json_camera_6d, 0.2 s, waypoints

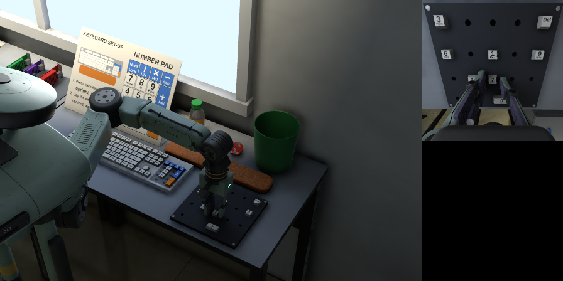R 13 203 1812, -1 76 65, 86 34 -39, 28. Base. Camera 2169, 1 -76 -65
{"arm": {"position": [0.013, 0.203, 1.812], "rotation": [0.515, -0.554, 0.653, 0.857, 0.342, -0.385], "gripper": 0.028}, "base": [0.000, 0.000, 0.000]}

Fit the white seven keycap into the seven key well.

{"arm": {"position": [0.013, 0.203, 1.812], "rotation": [0.516, -0.554, 0.653, 0.857, 0.342, -0.386], "gripper": 0.012}, "base": [0.000, 0.000, 0.000]}
